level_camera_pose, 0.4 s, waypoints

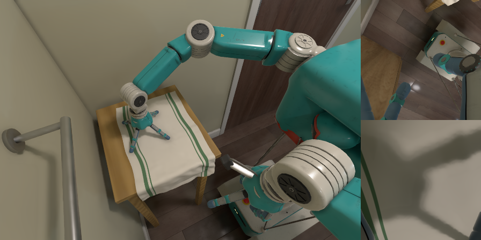R -165 615 424, 0 100 0, 92 0 -39, 126, tips 0 -105 99, 104 0 100, 0 104 100, -105 0 99. L 145 442 125, -8 98 16, -24 -17 96, 43, tips 0 28 123, 96 0 109, 0 -28 123, -96 0 109. Camera 1383, -3 78 62, 100 3 0
R459654356500600500592500461126t500500500i500500500m500500500r500500500 L536610281492598516476483596043t500500500i500500500m500500500r500500500

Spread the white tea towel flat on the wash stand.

R458654356501600500592500461126t500499498i502500497m500502498r497500496 Lt500501500
